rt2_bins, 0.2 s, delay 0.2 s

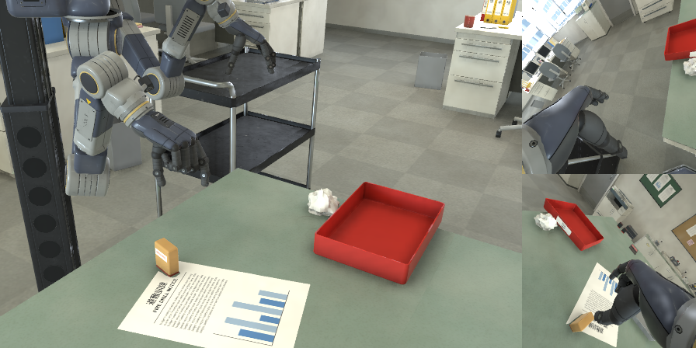R 238 -555 186, 10 -13 -99, 88 -45 15, 48, tips 15 4 124, 15 91 125, 6 43 74, -10 40 66, -21 39 60. L 464 -93 267, 0 0 -100, -100 0 0, 96, tips 15 12 123, 21 -106 124, 4 -106 125, -13 -107 122, -28 -104 102. Camera 174 -1432 629, 21 87 -44, 97 -22 3

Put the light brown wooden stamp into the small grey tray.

0 124 125 118 119 134 153 130 127 128 128 128 128 128 128 128 128 128 128 128 128 128 128 128 128 128 128 128 128 0 128 128 128 128 128 128 128 128 128 128 128 128 128 128 128
